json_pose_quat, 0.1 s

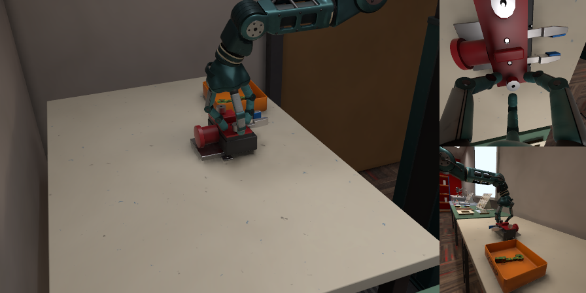R 505 -11 85, -14 9 -99, -83 53 17, 45, tips 0 -31 152, 27 16 152, -27 15 152. Base. Camera 782 850 535, -23 -84 -49, -96 28 -3
{"arm": {"position": [0.505, -0.011, 0.085], "rotation": [0.041, 0.480, -0.873, -0.074], "gripper": 0.045, "thumb": [0.000, -0.031, 0.152], "index": [0.027, 0.016, 0.152], "middle": [-0.027, 0.015, 0.152]}, "base": [0.000, 0.000, 0.000]}

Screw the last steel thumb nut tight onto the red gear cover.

{"arm": {"position": [0.504, -0.010, 0.084], "rotation": [0.041, 0.478, -0.874, -0.075], "gripper": 0.029, "thumb": [0.000, -0.021, 0.152], "index": [0.018, 0.010, 0.152], "middle": [-0.018, 0.010, 0.152]}}
